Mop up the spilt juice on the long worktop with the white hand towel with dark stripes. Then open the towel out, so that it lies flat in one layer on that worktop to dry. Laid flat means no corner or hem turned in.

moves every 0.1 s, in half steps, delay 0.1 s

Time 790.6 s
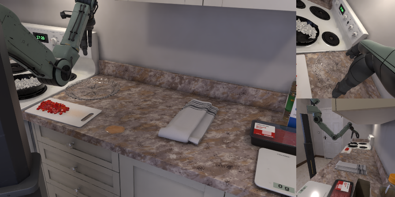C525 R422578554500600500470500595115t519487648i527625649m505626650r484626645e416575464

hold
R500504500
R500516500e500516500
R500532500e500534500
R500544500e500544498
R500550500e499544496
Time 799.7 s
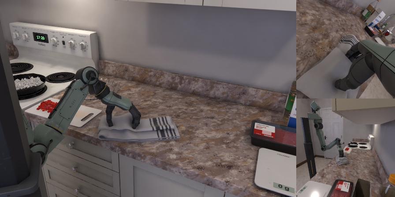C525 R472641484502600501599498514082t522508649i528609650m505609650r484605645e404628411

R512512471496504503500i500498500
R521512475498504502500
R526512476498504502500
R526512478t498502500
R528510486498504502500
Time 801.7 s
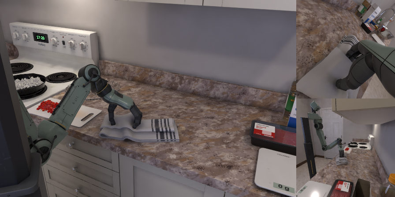C525 R474641486501600500600499504078t521510649i527607649m505607649r484603645e406627416

R502512471498506502500t499499500i500497501
R518512478498506502500r500497500
R531512483498508502500m500499500
R536510486498508502500
R537512490498506502500
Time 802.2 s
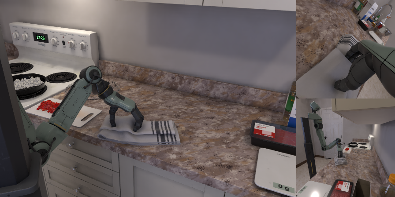C525 R479641481501600500600499498078t521505648i527603650m505603649r484599645e407626415

R539512492498506502500
R541510491498508500500
R543510493500510500500
R554512495500512502500
R567510498500514502500
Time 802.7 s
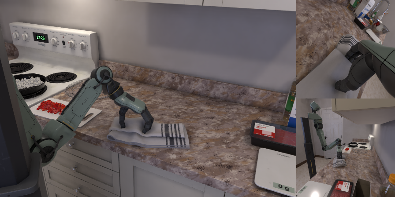C525 R490641480500600500600500490078t519505648i527602650m505603649r484599645e413625419

R574512501500516500500
R574512501500518500500
R574510501498518500500
R574510501500518500500
R574510501500518500500
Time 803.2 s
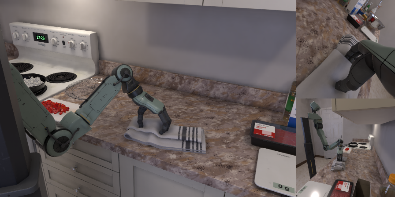C525 R510641480500600500597500474078t518505648i527602650m505603649r484599645e425619427

R576510500500518500500
R576512500500516500500
R574512501500516500500
R574510501502518500500
R574510501502518500500
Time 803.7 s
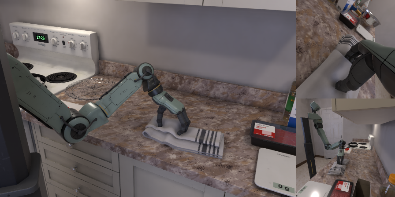C525 R530641480500600500591500460078t518505648i527602650m505603649r484599645e439610435

R567512500500516500500
R555512501500512500500
R539510500502510500500
R518510500
hold
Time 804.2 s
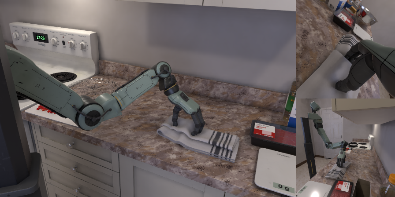C525 R543641480500600500587500450078t518505648i527602650m505603649r484599645e448603439

hold
hold
R502494500500498502500
R505476497
R509462492500496500500
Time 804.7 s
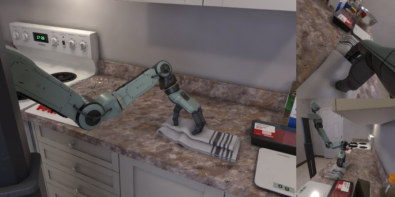C525 R543638479500600500587500451077t519508649i527604650m505604649r484599645e449602439

R514450487500496500500
R530458477500496500500t500499500i500502499m500502500r500503501
R548472465500496500500i500501499m500501500r500505500
R564490456t500498500i500501500m500501500r500507500
R575500449500496500500t500502500i500498500m500498500r500499500
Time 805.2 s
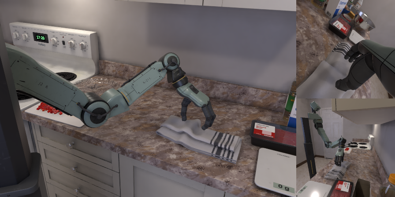C525 R554629471500600500589500454078t519508649i527605650m505605650r484603645e456598436

R577504447t500505500i500494500m500495500
R577502447502498500500i500493500m500493500r500495500
R573500450502496498500t500505500i500494500m500495500r500495500
R566502453t500504500i500495500m500495500r500495500
R550502465500498498500t500504500i500495500m500495500r500495500
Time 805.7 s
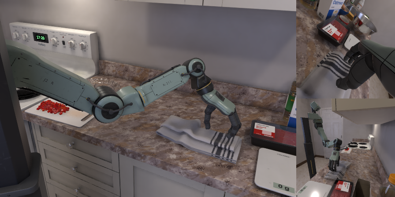C525 R574630457499600500591501458065t519514649i527597650m505598650r484598646e468589430

R534500477t500504500i500495500m500495500r500495500
R516500488t500504500m500496500
Rt500499500i500500501m500500501
Rt500506500i500496500m500498500
Rt500501500i500499500m500499500
